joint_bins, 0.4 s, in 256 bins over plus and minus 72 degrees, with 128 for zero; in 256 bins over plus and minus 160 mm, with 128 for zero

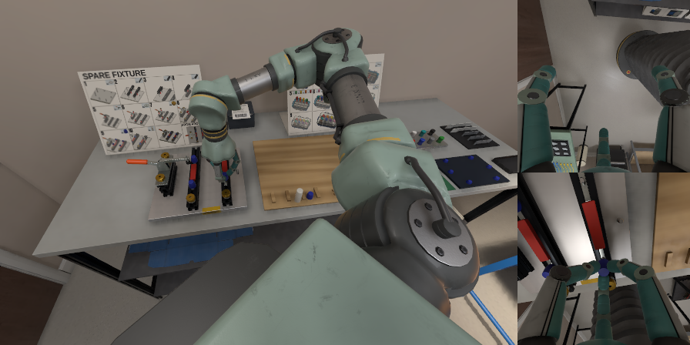R joints 105 48 -113 115 -112 89 25, 444 -242 92, -1 0 -100, -97 -23 1, 12, tips 0 -15 145, 13 7 146, -12 7 146. L joints -2 128 24 125 -79 100 -80, 307 333 323, 0 0 -100, 0 -100 0, 142, tips 0 82 147, 71 -41 147, -71 -41 147. Torso joints 379. Base. Head -43 49. Camera 82 -53 551, 48 -45 -75, -68 -74 0

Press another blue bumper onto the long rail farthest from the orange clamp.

128 128 128 128 128 128 128 0 128 124 130 132 131 131 124 130 132 128 128 128 128 128 128 128 255 128 128 128 128 128 128 128 128 128 128 128 128 128 128 128
